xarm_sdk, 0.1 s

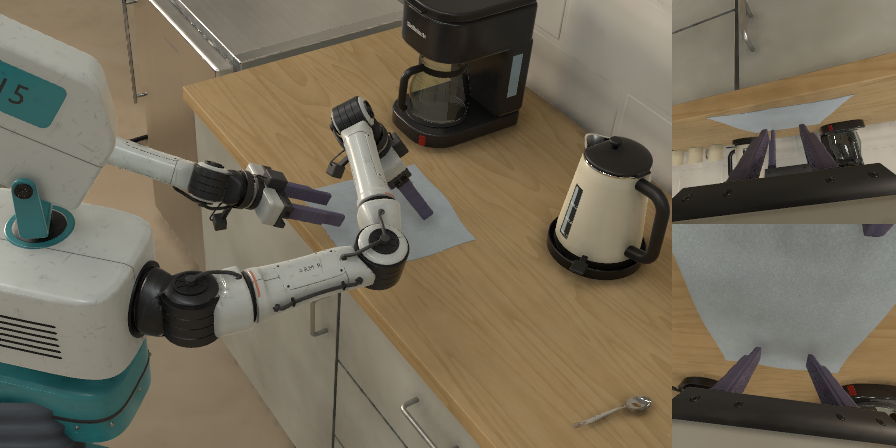R 600 -483 906, 32 -44 -84, 81 58 0, 84. L 491 -340 930, 52 -71 -47, 81 59 0, 56. Camera -941 -681 2126, 75 17 -64, 25 -97 3
right.set_servo_cartesian([599.5, -483.2, 905.6, -180.0, 32.8, 125.7])
right.set_gripper_position(555)
left.set_servo_cartesian([491.2, -339.8, 929.5, -179.7, 62.0, 126.6])
left.set_gripper_position(373)

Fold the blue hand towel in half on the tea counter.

right.set_servo_cartesian([599.4, -481.8, 905.8, -179.9, 32.8, 126.8])
right.set_gripper_position(371)
left.set_servo_cartesian([494.9, -347.5, 911.9, -179.6, 62.0, 127.7])
